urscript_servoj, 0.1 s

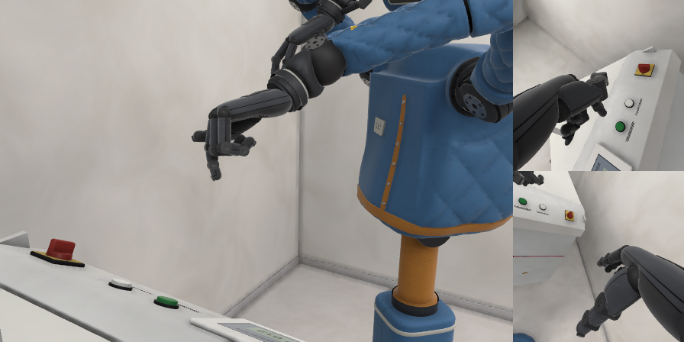R joints 132 5 -89 102 -85 90 -83, 360 68 1595, 0 0 -100, 100 0 0, 96, tips 17 -13 122, 29 106 124, 6 107 125, -18 107 121. L joints -35 129 25 100 59 -39 66, 595 434 1497, 29 23 -93, -95 -7 -32, 0, tips 55 -87 75, 24 -55 125, 6 -37 68, -12 -29 69. Torso joints 730. Camera 685 1092 1688, -20 -94 -28, -98 21 -1
servoj([2.3022, 0.0885, -1.5551, 1.7859, -1.4840, 1.5760, -1.4444]) # right
rq_move(0) # right
set_thumb([0.017, -0.013, 0.122]) # right
set_index([0.029, 0.106, 0.124]) # right
set_middle([0.006, 0.107, 0.125]) # right
set_ring([-0.018, 0.107, 0.121]) # right
servoj([-0.6151, 2.2529, 0.4450, 1.7425, 1.0276, -0.6819, 1.1497]) # left
rq_move(255) # left
set_thumb([0.055, -0.087, 0.075]) # left
set_index([0.024, -0.055, 0.125]) # left
set_middle([0.006, -0.037, 0.068]) # left
set_ring([-0.012, -0.029, 0.069]) # left
set_torso([0.730])

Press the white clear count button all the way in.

servoj([-0.8039, 2.3338, 0.5282, 1.6127, 0.8438, -0.6611, 1.3255]) # left
set_index([0.024, -0.056, 0.125]) # left
set_middle([0.006, -0.040, 0.066]) # left
set_ring([-0.012, -0.031, 0.066]) # left
